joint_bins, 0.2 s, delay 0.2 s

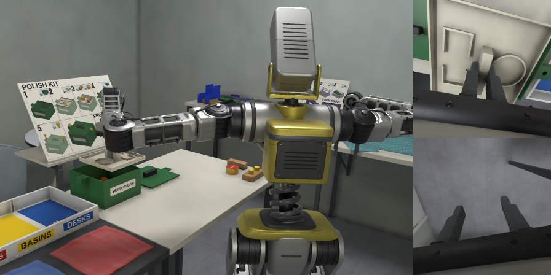R joints 120 84 -110 141 -80 94 -98, 271 -286 163, 0 0 -100, 42 91 0, 60. L joints 108 113 -95 101 -94 103 -138, 231 582 153, 0 0 -100, -81 59 -1, 13. Torso joints 426. Base. Camera -1132 303 610, 96 -4 -27, -3 -100 4

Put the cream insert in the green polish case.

128 128 128 128 129 128 128 138 125 133 126 125 127 122 121 0 127 128 128 128
